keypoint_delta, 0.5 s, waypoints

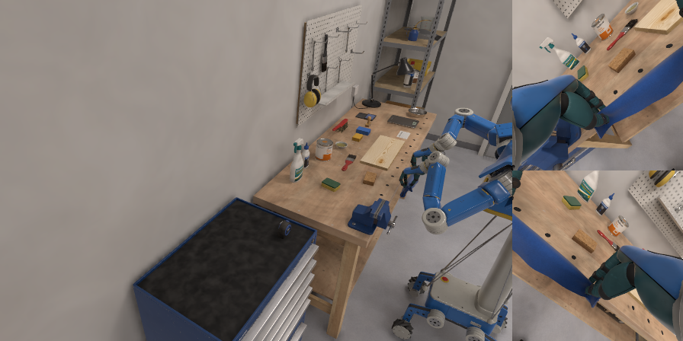R 938 1045 1723, 0 100 0, -84 0 55, 5, tips 16 31 126, 21 51 126, 4 51 126. L 821 1045 1546, 0 100 0, 84 0 -55, 7, tips 15 -33 125, 22 -53 126, 4 -56 125. Base. Camera 2059, 1 53 85, 100 -2 0

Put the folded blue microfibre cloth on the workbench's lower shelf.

R501627500495500502503500497t500518495i500490496m501495497 L500627500494500503505500496t501485495i499510496m500503499 B500500500
